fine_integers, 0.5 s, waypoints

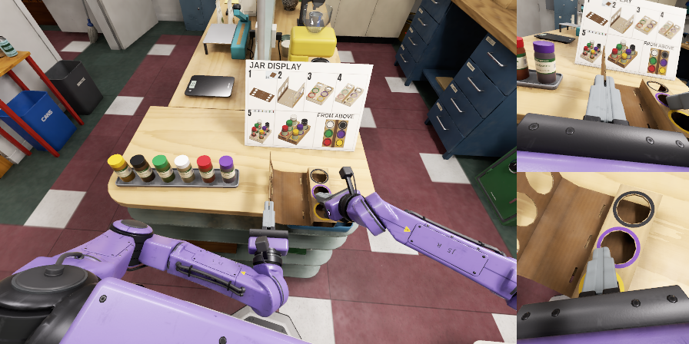R 503 -71 55, 51 46 -73, 68 -73 1, 0. L 407 70 100, 98 22 0, 22 -97 -2, 1. Base. Camera 119 19 660, 57 16 -81, 27 -96 0
50346,-7070,5509,-25155,-9912,-9965,0,40717,6957,9962,-20948,-2187,-20970,128,0,0,0

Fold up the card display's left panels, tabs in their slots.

50292,-7030,4517,-25302,-9874,-9630,31,41450,4083,10634,-19198,2400,-18208,32,1,0,7
